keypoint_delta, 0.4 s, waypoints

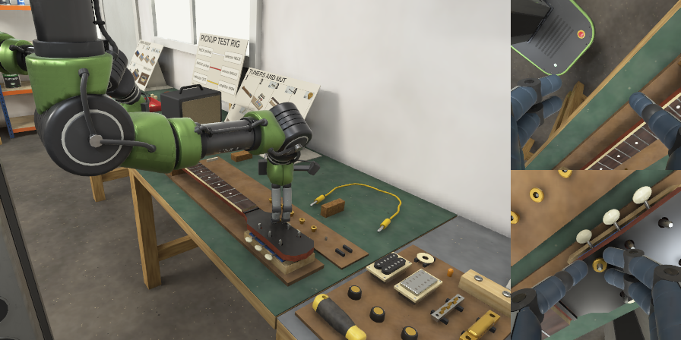R 61 431 706, 2 100 -1, 9 -1 -100, 15, tips 0 -17 145, 12 15 146, -12 15 146. L -293 355 871, 1 100 0, 34 0 94, 65, tips 0 42 145, 12 -41 147, -12 -41 147. Base. Camera 505, 1 42 91, 100 -2 0

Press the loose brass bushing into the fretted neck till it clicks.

R500499497498500493497500506t500503500i500497500m500497500 L500500500502500504499500496t500500500i500499500m500500500 B500500500
